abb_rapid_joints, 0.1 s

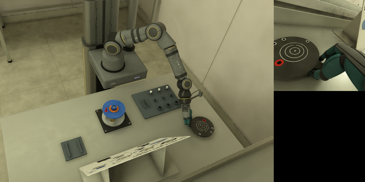R joints -54 49 -28 90 -44 21 135, 583 240 13, 34 33 -88, 69 -72 0, 14, tips 13 20 105, 13 57 105, 5 37 62. Torso joints 539. Base. Camera 1072 -459 1085, -55 37 -75, 43 89 12
MoveAbsJ [-54.0,49.1,-28.0,90.4,-44.1,20.8,134.6], vmax, fine, tool0;
g_MoveTo 14.5;
Set_thumb [13.5,19.9,104.9];
Set_index [12.9,57.3,105.5];
Set_middle [5.3,36.7,62.1];
Set_torso [539.2];
Set_base [0.0,0.0,0.0];

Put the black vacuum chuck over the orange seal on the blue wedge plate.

MoveAbsJ [-60.1,49.8,-35.4,94.5,-46.4,14.1,143.3], vmax, fine, tool0;
g_MoveTo 10.2;
Set_thumb [12.5,20.9,104.9];
Set_index [12.9,52.3,105.5];
Set_middle [5.3,36.5,62.2];
Set_base [0.0,0.2,0.0];
